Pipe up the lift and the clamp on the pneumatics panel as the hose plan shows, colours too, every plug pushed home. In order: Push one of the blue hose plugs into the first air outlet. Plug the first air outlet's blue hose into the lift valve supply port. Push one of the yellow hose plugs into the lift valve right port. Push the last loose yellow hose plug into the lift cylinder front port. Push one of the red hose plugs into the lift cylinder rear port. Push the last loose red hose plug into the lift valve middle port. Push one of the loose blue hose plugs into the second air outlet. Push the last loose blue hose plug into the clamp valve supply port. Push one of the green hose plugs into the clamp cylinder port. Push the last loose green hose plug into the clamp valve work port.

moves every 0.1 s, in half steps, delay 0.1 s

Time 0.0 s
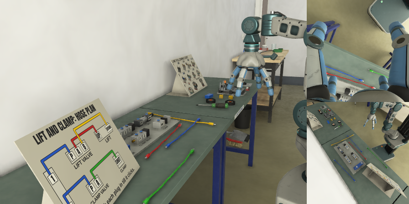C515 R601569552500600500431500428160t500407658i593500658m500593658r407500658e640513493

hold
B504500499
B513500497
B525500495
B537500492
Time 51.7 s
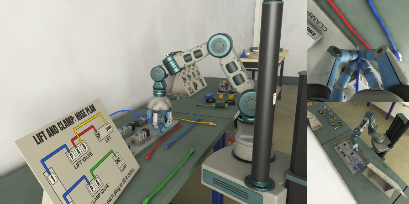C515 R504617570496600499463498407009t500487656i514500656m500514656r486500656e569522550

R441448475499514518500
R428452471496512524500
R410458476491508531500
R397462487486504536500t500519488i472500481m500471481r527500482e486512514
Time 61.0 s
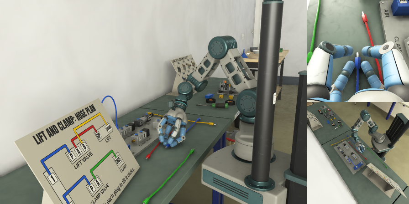C515 R513623544465571439464550579031t500473657i526500657m500523656r477500656e575526567

R500512500t500509496i485500494m500488495r512500495
Rt500518491i472500485m500475487r525500487
Rt500523487i465500478m500468480r532500480
Rt500517491i475500484m500472482r528500482
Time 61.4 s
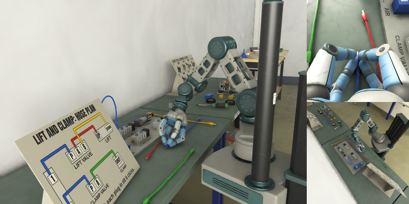C515 R513625544465571439464550579008t500487652i508500650m500514653r486500653e574526567

Rt500506497i490500494m500481488r518500489
Rt500509495i486500491m500476484r523500485
Rt500511494i485500490m500474483r524500484
Ri484500489r525500483
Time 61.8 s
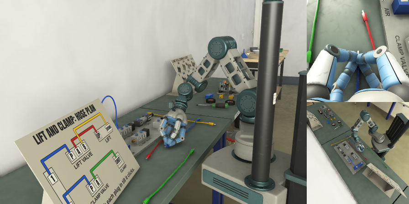C515 R513624544465571439464549579007t500488651i505500649m500514653r487500653e574526567

Rm500474482
Rt500511493
hold
Ri485500489
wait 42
R500500498
R500490498
R500478498r526500482e516496490
R500468498
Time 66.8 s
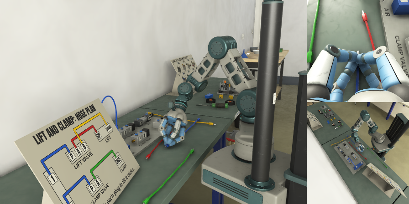C515 R513623544465571439464550579007t500488651i505500649m500514653r487500653e576525566

R500470498
hold
hold
hold
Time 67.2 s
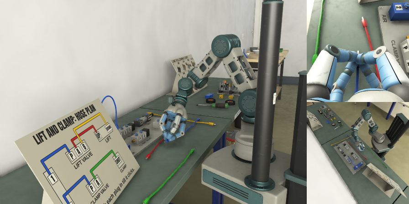C515 R513618544465571439464550579007t500488651i505500649m500514653r487500653e578524564

hold
hold
R500496490
R496490475500498500500
R491486454500496500500
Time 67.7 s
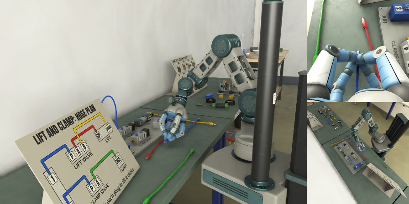C515 R513617541465571439463550579007t500488651i505500649m500514653r487500653e578523563

R485484437500494500500
R483484425500494500500
R482488414500492500500
R482500414500492500500
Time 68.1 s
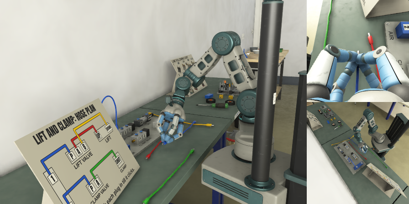C515 R510614526468571438460549577007t500488651i505500649m500514653r487500653e575520555

R483512423500494500500
R485520437500494502500
R489522450
R491522466498498500500
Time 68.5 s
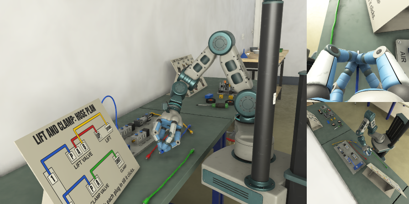C515 R507618512471571436456549575007t500488651i505500649m500514653r487500653e571520552

R495520479
R498516490500498500500
R499510494
hold
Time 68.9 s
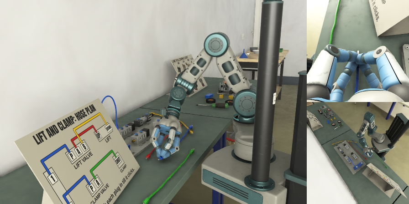C515 R506621508472571436456550574007t500488651i505500649m500514653r487500653e565521551

hold
hold
hold
hold
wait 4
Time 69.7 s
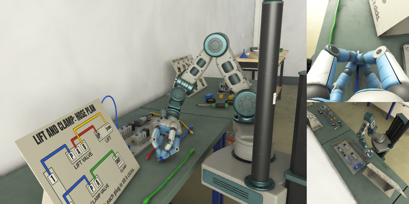C515 R506622508471571436456550575007t500488651i505500649m500514653r487500653e565521551

hold
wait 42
R500492500502502502500
R500480502504504503500
R500464502506504503500
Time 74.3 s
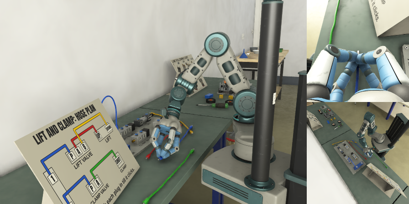C515 R506621508470571437456549575007t500488651i505500649m500514653r487500653e566521550

R500450502509504505500
R502434502513506508500
R501422506515508508500
R502410512517510511500
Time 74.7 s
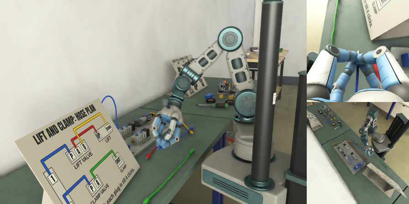C515 R506609509464574444457541581007t500488651i505500649m500514653r487500653e578516546

R503402519519510511500
R507396523521512511500
R506396529523512511500
R507400537523510511500
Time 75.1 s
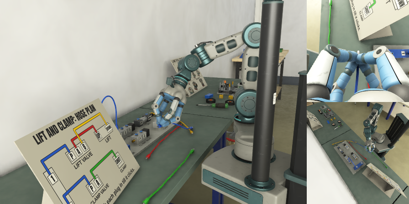C515 R506585515452578460462522590007t500488651i505500649m500514653r487500653e604513538

R507404546523510509500
R506408554523510508500
R506410557521508507500
R507414562521508507500
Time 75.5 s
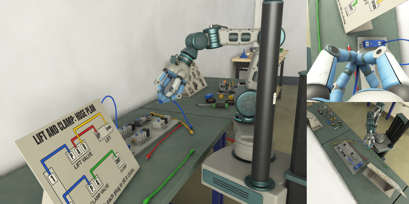C515 R508567525445580475467507594007t500488651i505500649m500514653r487500653e613515537

R507416564521508507500
R505420563519506505500
R505426563520506503500
R506430557518506503500
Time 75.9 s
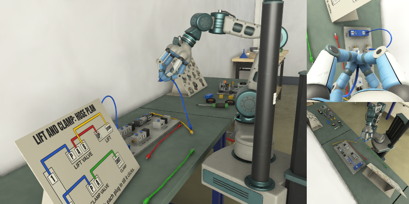C515 R510547540440579492473490596007t500488651i505500649m500514653r487500653e615515534

R507434550516504504500
R504444543514504504500
R503452533512504502500
R500460524508502501500
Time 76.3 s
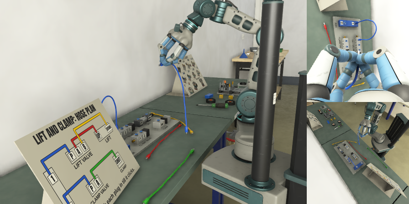C515 R511534549438578501477480595007t500488651i505500649m500514653r487500653e611514534

R501468518508502501500
R502478514
R501486508
R501494504502500500500
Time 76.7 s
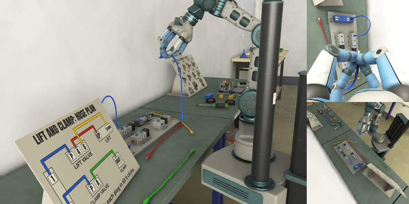C515 R511529553437578505478476595007t500488651i505500649m500514653r487500653e608513536

R500498502
hold
hold
hold
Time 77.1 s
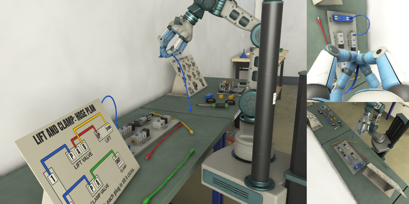C515 R511529553437578505478475594007t500488651i505500649m500514653r487500653e608513536

hold
hold
hold
hold
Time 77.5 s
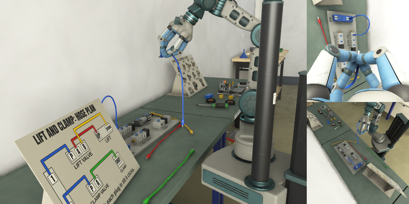C515 R511529553437578505478475594007t500488651i505500649m500514653r487500653e608513536

hold
hold
hold
hold
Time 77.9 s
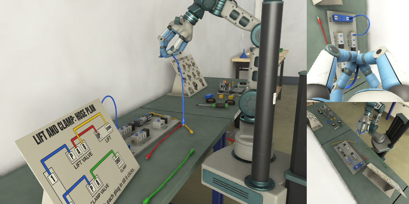C515 R511529553437578505478475594007t500488651i505500649m500514653r487500653e608513536

hold
hold
hold
hold
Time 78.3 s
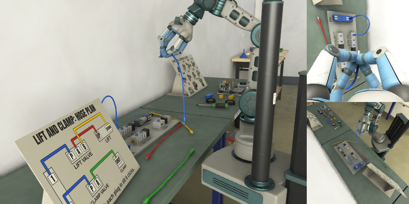C515 R511529553437578505478475594007t500488651i505500649m500514653r487500653e608513536

hold
hold
hold
hold
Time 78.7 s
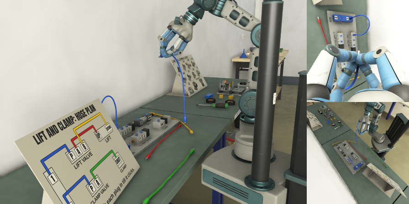C515 R511529553437578505478475594007t500488651i505500649m500514653r487500653e608513536

hold
hold
hold
hold
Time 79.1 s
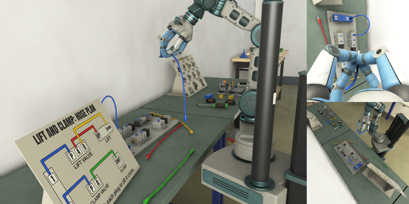C515 R511529553437578505478475594007t500488651i505500649m500514653r487500653e608513536

hold
hold
hold
hold
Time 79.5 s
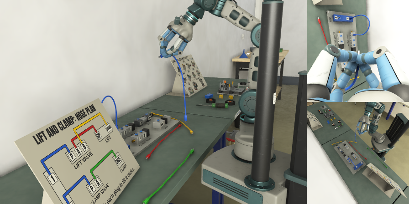C515 R511529553437578505478475594007t500488651i505500649m500514653r487500653e608513536

hold
hold
hold
hold
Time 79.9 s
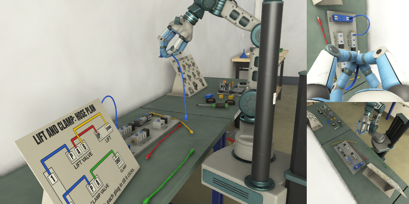C515 R511529553437578505478475594007t500488651i505500649m500514653r487500653e608513536

hold
hold
hold
hold
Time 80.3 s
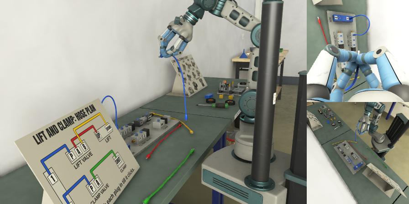C515 R511529553437578505478475594007t500488651i505500649m500514653r487500653e608513536

hold
hold
hold
hold
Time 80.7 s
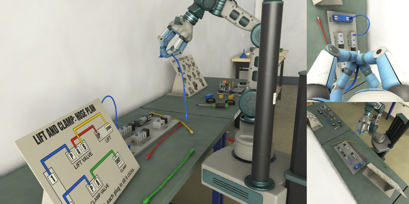C515 R511529553437578505478475594007t500488651i505500649m500514653r487500653e608513536

hold
hold
hold
hold
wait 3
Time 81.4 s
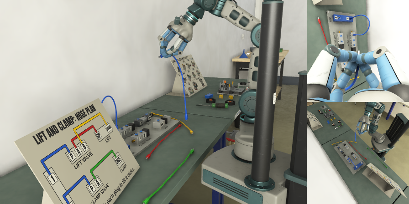C515 R511529553437578505478475594007t500488651i505500649m500514653r487500653e608513536

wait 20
R499500494
R496502485498500500500
R493506477496498497500
R493508469494498497500
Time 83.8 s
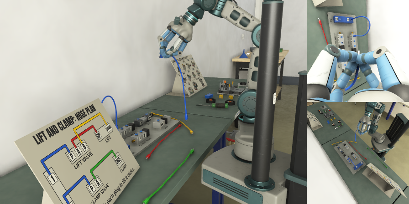C515 R511529551437578504477477595007t500488651i505500649m500514653r487500653e608513536

R490514460492498497500
R489520452490496497500
R489526452487494494500
R491532454485494494500
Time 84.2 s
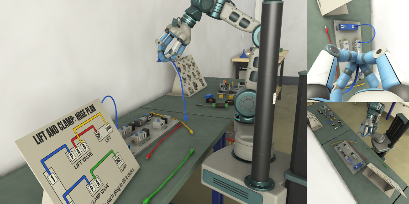C515 R508533540440580496474485595007t500488651i505500649m500514653r487500653e607513537

R490542456483494493500
R488550456481492491500
R487556454479492491500
R488560448477490491500
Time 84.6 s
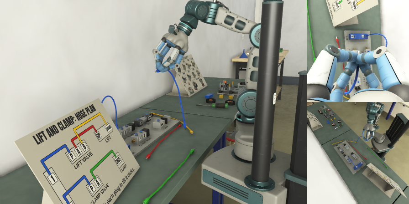C515 R506544530445582483469499595007t500488651i505500649m500514653r487500653e605513538

R487560437477490491500
R484562431475490490500
R481568426475490490500
R481574426477490491500
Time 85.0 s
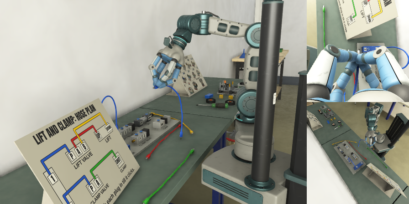C515 R503556517452581467463516592007t500488651i505500649m500514653r487500653e602513539

R483578427477492491500
R484580429479492491500
R484582433481492493500
R485584437483494493500
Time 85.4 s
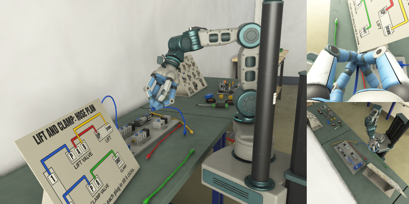C515 R499575499462578450459535584007t500488651i505500649m500514653r487500653e591513540

R487586439485494494500
R489588442486494496500
R488588446488496496500e441518491
R491588452490498497500e441524487
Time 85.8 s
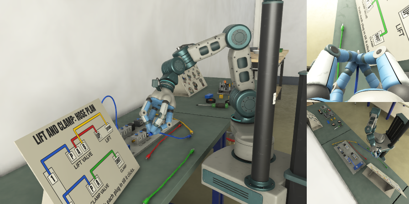C515 R497591488467574441458544579007t500488651i505500649m500514653r487500653e581514540

R494586459492498499500
R491582464
R491574468496498499500
R492562474
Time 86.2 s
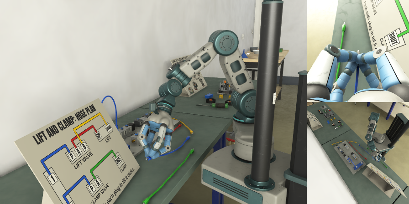C515 R495611478470571437457549576007t500488651i505500649m500514653r487500653e565520536

R494550483
R498540490
R497528495
R496520499
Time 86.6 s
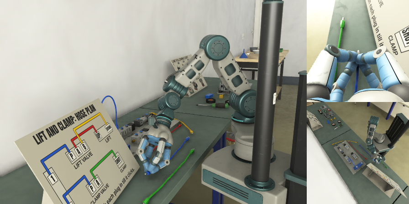C515 R494620475470571436457550576007t500488651i505500649m500514653r487500653e558523534

R498512500
R498508500
hold
hold
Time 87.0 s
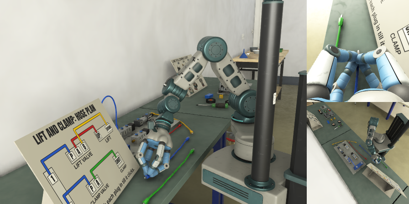C515 R494622475470571436457549576007t500488651i505500649m500514653r487500653e557524534

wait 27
R500498500t500510494i486500490m500474483r525500483
R500496500t500504498i495500496m500484490r515500490
R500492502t500492503i511500505m500501500r498500500
R500488502t500485506i522500509m500513504r486500504
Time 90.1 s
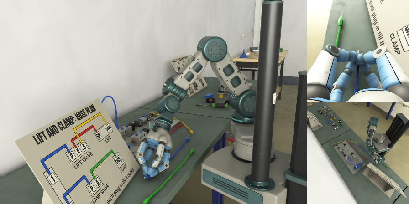C515 R494622475470571437457549576008t500488652i505500649m500515653r486500653e557524534

R500478502t500485505i521500508m500515504r485500504
R500466500m500514504r486500504
R500454500i507500502m500506502r494500502
R500448502t500494501i508500501m500506501r493500501
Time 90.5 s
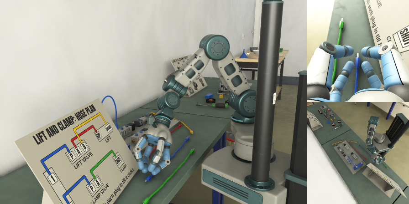C515 R494616475470571436457549576037t500472657i526500657m500528657r472500657e562521535

R500462512498504500500t500491500i511500500m500509500r491500500
R500482524498508498500m500508500
R499490544496516497500i506500500
R501488563494522497500t500498500
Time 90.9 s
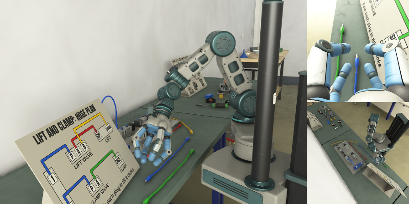C515 R494609479468571437461550577053t500464657i536500657m500536658r464500658e567519537

R501482585493528495500
R499480601493534495500
R498476611493538495500
R499474615493538495500
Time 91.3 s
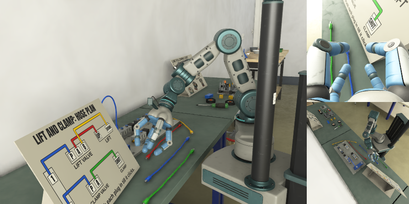C515 R493605498456569442481556581055t500463657i537500657m500537658r463500658e577517543

R496478619493538495500
R494482618495538495500
R494484620499538496500
R494486620501536496500
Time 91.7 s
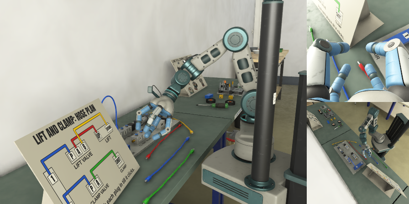C515 R492600524443568454506560580056t500463657i537500657m500537658r463500658e585516546

R492488618503536496500
R488492618504536499500
R488496618504536499500e508506513
R490498620504534499500e503512519
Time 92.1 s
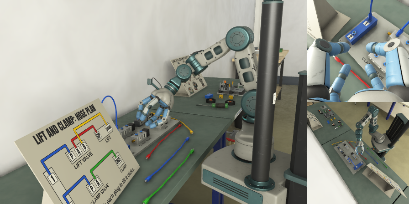C515 R490598547435570469526558577056t500463657i537500657m500537658r463500658e588516548

R496498619505532497500
R501498617502532498500
R501498617502530498500
R500498619502528498500
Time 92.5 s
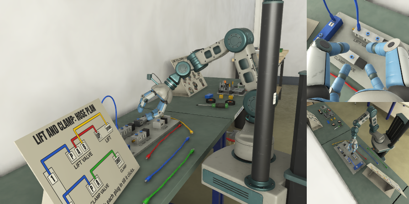C515 R489598577431571489547556568056t500463657i537500657m500537658r463500658e587518555

R502498620502528498500
R508500621502528498500
R510502621502526498500
R511506619504524501500
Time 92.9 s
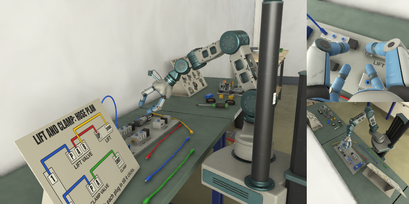C515 R490597604431573503561555557056t500463657i537500657m500537658r463500658e584522563

R511512617506524501500
R513516615506524499500
R511520615506522499500e485534544
R509524613506520499500
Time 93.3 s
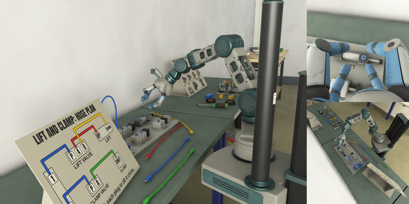C515 R493600629434573517570553548056t500463657i537500657m500537658r463500658e580527572

R512524609508520501500
R509524604508518501500
R507522590508514501500
R505520574506512501500
